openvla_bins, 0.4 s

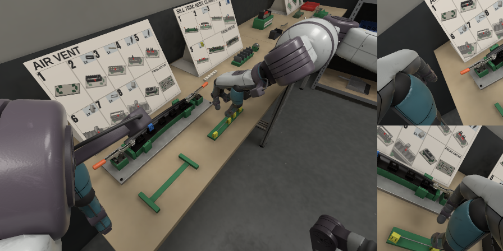R 116 -57 636, -7 65 76, -67 -60 45, 9, tips 21 37 153, 23 79 155, 9 54 92. L -186 116 319, 0 69 72, 78 45 -44, 83, tips 21 14 152, 22 -126 154, 9 -54 93. Camera 493, 0 -70 -72

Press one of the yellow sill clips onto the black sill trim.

151 132 140 128 129 128 19 128 128 128 128 128 128 128 128 128 128 128 128 128 128 128 178 128 128 128 128 128 128 128 128 128
